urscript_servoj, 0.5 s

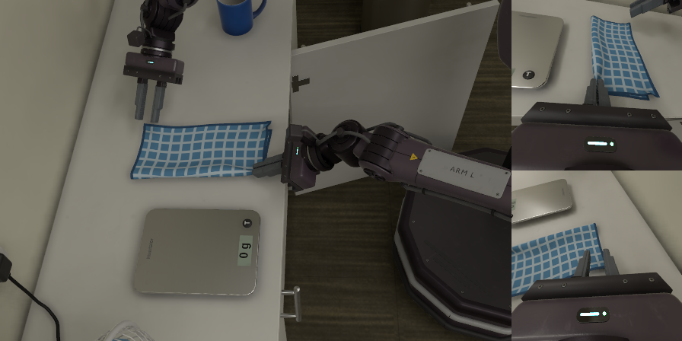R joints 69 70 -83 48 -37 43 -128, 616 -562 784, 67 42 -62, 53 -85 0, 24. L joints 67 -10 -98 66 -14 -30 -91, 526 -318 750, 53 -65 -55, -75 -66 6, 2. Torso joints 585. Camera 898 213 1734, -31 -45 -84, -75 66 -8
servoj([1.2057, 1.2179, -1.4524, 0.8328, -0.6457, 0.7419, -2.2314]) # right
rq_move(200) # right
servoj([1.1610, -0.1661, -1.7063, 1.1531, -0.2512, -0.5293, -1.5853]) # left
rq_move(251) # left
set_torso([0.585])

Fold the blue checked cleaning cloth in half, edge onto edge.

servoj([1.2037, 1.2191, -1.4514, 0.8342, -0.6442, 0.7419, -2.2307]) # right
servoj([1.1371, -0.1137, -1.6653, 1.1624, -0.2378, -0.4362, -1.5549]) # left
rq_move(209) # left
